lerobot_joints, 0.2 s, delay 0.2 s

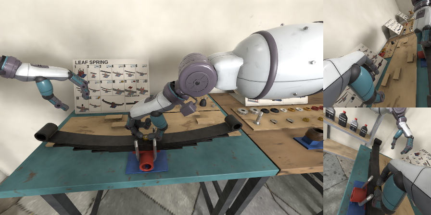R joints 151 45 -106 128 97 -41 12, 574 26 97, 1 7 -100, 33 94 7, 4, tips 23 40 133, 27 73 136, 9 55 84. L joints -23 105 70 110 116 -46 -20, 718 298 170, 17 -20 -97, -63 73 -26, 57, tips 21 -19 153, 30 -97 155, 6 -96 155. Torso joints 272. Base. Head -4 31. Camera 269 -6 394, 85 -6 -52, -7 -100 0
{"right_j1.pos": 151.2, "right_j2.pos": 45.2, "right_j3.pos": -106.3, "right_j4.pos": 127.5, "right_j5.pos": 97.3, "right_j6.pos": -40.6, "right_j7.pos": 11.9, "right_grip.pos": 3, "right_thumb_x.pos": 23.4, "right_thumb_y.pos": 40.0, "right_thumb_z.pos": 133.0, "right_index_x.pos": 26.7, "right_index_y.pos": 73.3, "right_index_z.pos": 135.8, "right_middle_x.pos": 8.9, "right_middle_y.pos": 54.5, "right_middle_z.pos": 83.8, "left_j1.pos": -23.2, "left_j2.pos": 105.5, "left_j3.pos": 70.2, "left_j4.pos": 110.4, "left_j5.pos": 116.4, "left_j6.pos": -46.0, "left_j7.pos": -19.9, "left_grip.pos": 48, "left_thumb_x.pos": 21.3, "left_thumb_y.pos": -19.0, "left_thumb_z.pos": 152.9, "left_index_x.pos": 29.9, "left_index_y.pos": -96.7, "left_index_z.pos": 154.8, "left_middle_x.pos": 5.8, "left_middle_y.pos": -96.1, "left_middle_z.pos": 154.7, "t1.pos": 272.2, "forward.pos": 0.0, "left.pos": 0.0, "turn_left.pos": 0.0, "pan.pos": -4.0, "tilt.pos": 31.0}

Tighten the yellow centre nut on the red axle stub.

{"right_j1.pos": 151.1, "right_j2.pos": 45.2, "right_j3.pos": -106.6, "right_j4.pos": 128.5, "right_j5.pos": 93.5, "right_j6.pos": -40.7, "right_j7.pos": 16.8, "right_grip.pos": 0, "right_thumb_x.pos": 25.7, "right_thumb_y.pos": 52.0, "right_thumb_z.pos": 128.1, "right_index_x.pos": 29.3, "right_index_y.pos": 61.2, "right_index_z.pos": 130.0, "right_middle_x.pos": 8.9, "right_middle_y.pos": 54.5, "right_middle_z.pos": 82.8, "left_j1.pos": -23.4, "left_j2.pos": 105.5, "left_j3.pos": 70.1, "left_j4.pos": 110.4, "left_j5.pos": 116.3, "left_j6.pos": -45.8, "left_j7.pos": -20.0, "left_grip.pos": 48, "left_thumb_x.pos": 21.3, "left_thumb_y.pos": -19.3, "left_thumb_z.pos": 152.8, "left_index_x.pos": 29.8, "left_index_y.pos": -96.6, "left_index_z.pos": 154.8, "left_middle_x.pos": 5.8, "left_middle_y.pos": -96.0, "left_middle_z.pos": 154.7, "t1.pos": 273.8, "forward.pos": -0.1, "left.pos": 0.0, "turn_left.pos": 0.0, "pan.pos": -4.0, "tilt.pos": 31.0}
